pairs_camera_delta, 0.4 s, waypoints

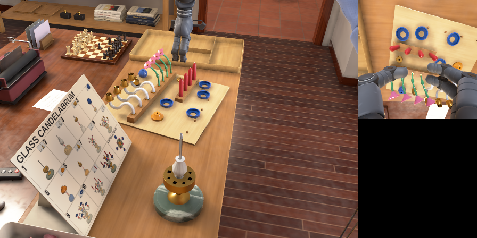R 14 -253 1502, -4 81 58, -23 56 -80, 40, tips 0 -32 159, 15 30 160, -15 30 160. Base. Camera 861, 3 -80 -59

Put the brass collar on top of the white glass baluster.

position x=-3 y=+24 z=+128 rotation rx=+0.7 ry=+4.9 rz=+3.4 grip=+1 thumb thumb_x=+0 thumb_y=+0 thumb_z=+0 index index_x=+0 index_y=+0 index_z=+0 middle middle_x=+0 middle_y=+0 middle_z=+0 | base forward=+0 left=+0 turn_left=+0.0
